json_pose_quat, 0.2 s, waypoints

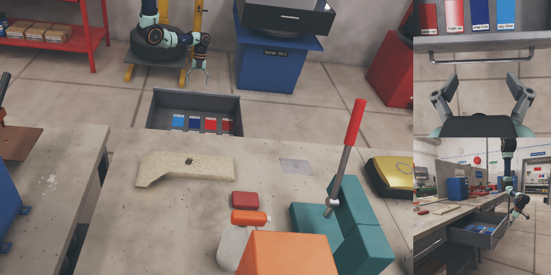R 167 184 118, 17 -33 -93, -89 -45 0, 94. Base. Camera 780 -1097 1001, -28 69 -66, 88 46 11
{"arm": {"position": [0.167, 0.184, 0.118], "rotation": [0.099, 0.836, -0.513, 0.164], "gripper": 0.094}, "base": [0.000, 0.000, 0.000]}

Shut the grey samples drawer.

{"arm": {"position": [0.162, 0.192, 0.071], "rotation": [0.099, 0.837, -0.514, 0.160]}}
